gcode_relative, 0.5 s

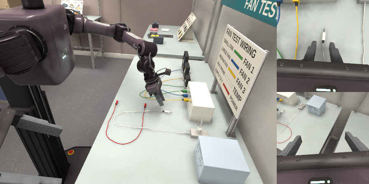R 284 -519 340, 77 22 -59, 33 -94 8, 110. L 566 3 68, 43 -12 -89, -27 -96 -1, 32. Base. Camera 418 -706 587, 3 84 -55, 100 -2 2

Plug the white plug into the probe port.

T2 G91 G1 X17.1 Y-6.9 Z-33.0 A-0.5 B0.6 C-0.5 S32.0
